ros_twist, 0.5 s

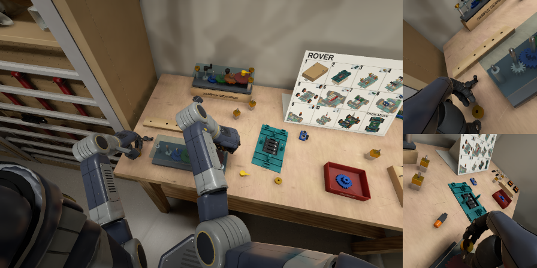R 474 7 83, 1 0 -100, 34 -94 1, 16, tips 14 31 124, 25 62 125, 6 62 125, -10 42 56, -22 42 51. L 412 346 33, 0 0 -100, -100 1 0, 34, tips 15 -23 125, 24 -71 125, 6 -72 126, -10 -40 66, -21 -39 60. Base. Head 12 55. Camera 102 17 685, 56 12 -82, 21 -98 0

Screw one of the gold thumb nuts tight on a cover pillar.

right_twist: {linear: {x: 0.000, y: 0.002, z: 0.001}, angular: {x: 0.00, y: 0.00, z: 0.00}}
right_gripper: {position: 0.032}
right_thumb: {thumb_x: -0.007, thumb_y: -0.057, thumb_z: 0.014}
right_index: {index_x: 0.005, index_y: 0.039, index_z: 0.008}
right_middle: {middle_x: 0.000, middle_y: 0.031, middle_z: 0.006}
right_ring: {ring_x: 0.000, ring_y: 0.000, ring_z: 0.006}
right_little: {little_x: -0.001, little_y: 0.000, little_z: 0.006}
left_twist: {linear: {x: 0.000, y: 0.000, z: 0.000}, angular: {x: 0.00, y: 0.00, z: 0.00}}
left_gripper: {position: 0.034}
left_thumb: {thumb_x: 0.000, thumb_y: 0.000, thumb_z: 0.000}
left_index: {index_x: 0.000, index_y: 0.000, index_z: 0.000}
left_middle: {middle_x: 0.000, middle_y: 0.000, middle_z: 0.000}
left_ring: {ring_x: 0.000, ring_y: 0.000, ring_z: 0.000}
left_little: {little_x: 0.000, little_y: 0.000, little_z: 0.000}
cmd_vel: {linear: {x: 0.000, y: 0.000}, angular: {z: 0.000}}
head: {pan: 0.00, tilt: 0.00}
